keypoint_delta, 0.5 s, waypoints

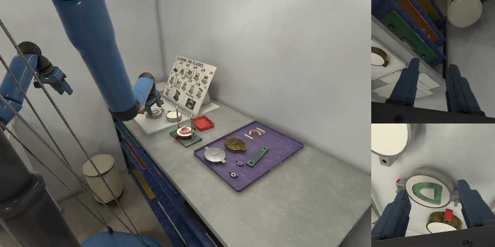R -206 507 1001, -1 91 41, -62 32 -72, 65. L -597 330 890, 7 91 41, -98 -1 18, 38. Base. Camera 580, -3 52 85, 100 6 0

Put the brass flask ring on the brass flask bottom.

R463495549466523471451480504 L500501501500500499500500499 B500500500
